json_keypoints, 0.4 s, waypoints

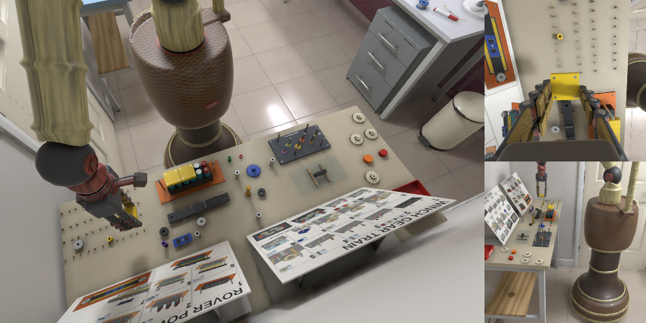R 495 -417 131, 0 -1 -100, -96 29 -1, 45. Base. Camera 812 -298 774, -38 29 -88, 57 82 2
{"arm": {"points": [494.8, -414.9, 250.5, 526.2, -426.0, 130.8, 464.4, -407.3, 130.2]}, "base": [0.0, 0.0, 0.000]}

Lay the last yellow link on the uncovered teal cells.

{"arm": {"points": [468.8, -261.4, 248.6, 495.1, -269.4, 128.5, 442.0, -253.8, 128.6]}}
